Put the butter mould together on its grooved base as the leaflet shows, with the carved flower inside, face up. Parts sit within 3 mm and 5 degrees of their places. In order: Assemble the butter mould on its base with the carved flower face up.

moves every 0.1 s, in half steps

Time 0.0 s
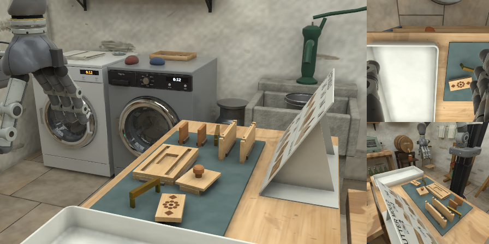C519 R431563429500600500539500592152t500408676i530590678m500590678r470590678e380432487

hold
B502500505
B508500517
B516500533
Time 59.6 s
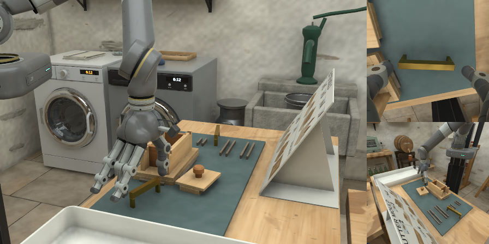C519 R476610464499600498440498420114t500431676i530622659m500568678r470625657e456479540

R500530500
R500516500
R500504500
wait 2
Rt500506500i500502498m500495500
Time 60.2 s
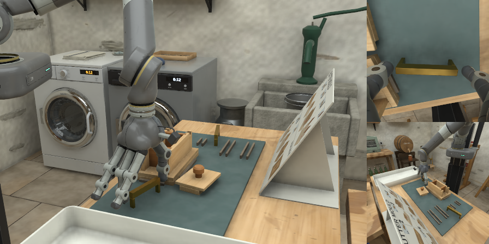C519 R476613464499600498440498420114t500431676i530622659m500568678r470625657e458482539

hold
Rt500505500m500495500
Rm500495500
Rm500495500
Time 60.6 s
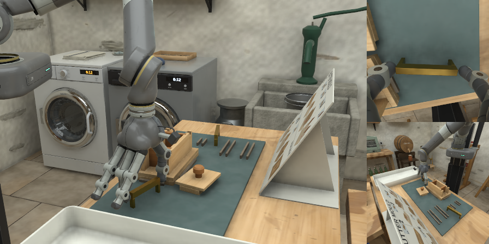C519 R476613464499600498440498420103t500435676i530621660m500562678r470625657e458481539

Rm500495500
Rt500503500m500495500
Rt500504500m500495500
Rm500495500
Rm500495500
Rt500510500i500500499m500483499r500496504
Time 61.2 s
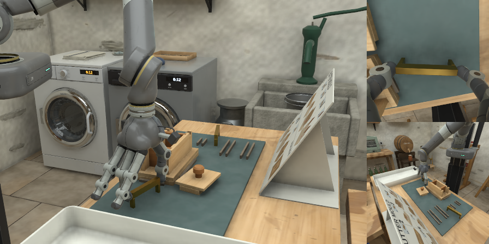C519 R476613464499600498440498420097t500437676i530621660m500557678r470625657e458482539

Rt500518499i500496503m500471497r500493506
R500490500t500521499i500493506m500468496r500493506
R500472500t500523498i500494505m500467495r500492506
R500446500i500495503m500467495r500492506
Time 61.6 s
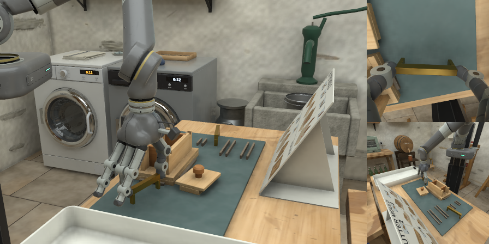C519 R476609464499600498440498420093t500438676i530613667m500555678r470616664e457480540

R499424502t500523499i500496503r500492506e471458517
R500418508500488500500i500497502r500492505e462448517
R503422519501466502500m500466495r500492505
R507438527501448502500r500492505
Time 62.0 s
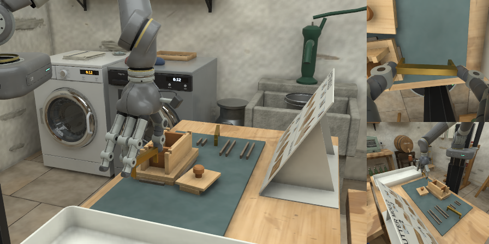C519 R476592466500600498455498411093t500439676i530608670m500555678r470607670e448467543

R508462533500438500500i500499500r500492505
R507480537500432500500
R507488537502432501500i500497502r500496502
R507492537501432502500i500494503
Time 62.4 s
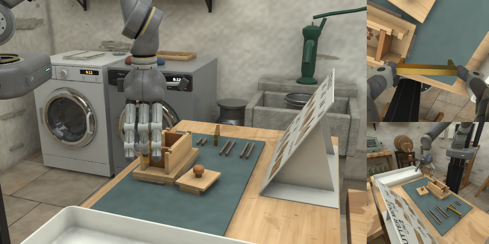C519 R478588474501600499506499400093t500439676i530607671m500555678r470600675e440456542

R507496537500432500500e477474494
R508498539500432500500i500497501r500498500
R506500539500434500500i500496502r500498501
R507498537502434501500i500495502r500497501
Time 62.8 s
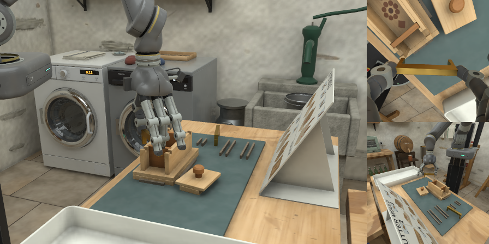C519 R479588483501600499556498417093t500439676i530600674m500555678r470598675e435450540

R507498537502432501500r500497501
R507500537500432500500
R507500535500436500500i500498501
R505504528501448498500
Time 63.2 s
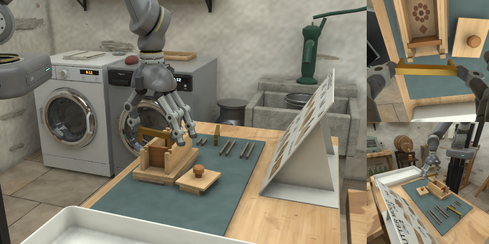C519 R481588491502600499589498455093t500438676i530596676m500555678r470595676e431445536

R504514518501468498500
R501514511500484500500
R501506504
R500500500
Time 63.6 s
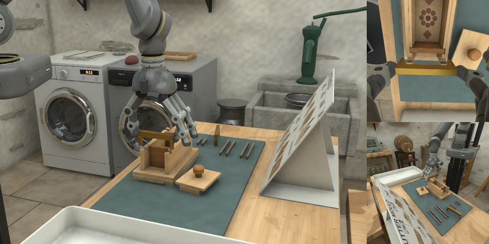C519 R482590493502600500594498466093t500438676i530595676m500555678r470595676e431445534

hold
hold
R500502500501500498500
R501504498501500496500e499502502
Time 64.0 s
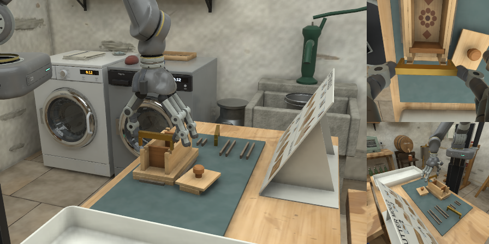C519 R482591493503600500594497466093t500438676i530595676m500555678r470595676e431445534

R501504498e501504502
R500504500e504502499
R500506500e504502499
R500506500e504504499
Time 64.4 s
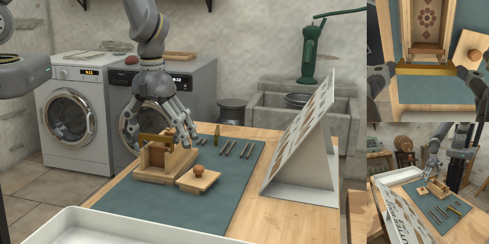C519 R482592493504600500594497466093t500438676i530595676m500555678r470595676e432446534

Re502502499
R500500500
hold
hold
R500514500
